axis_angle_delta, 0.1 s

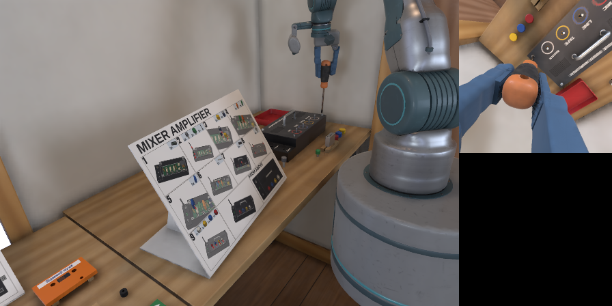R 417 -416 1033, 0 -9 -100, 87 48 -4, 31. Base. Camera -46 691 1282, 58 -69 -43, -78 -62 -7

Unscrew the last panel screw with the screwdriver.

position: -0.3 -0.5 0.1; rotation: -0.01 -0.09 -1.00 30.1; gripper: 2.2
base: 0.0 0.0 0.0
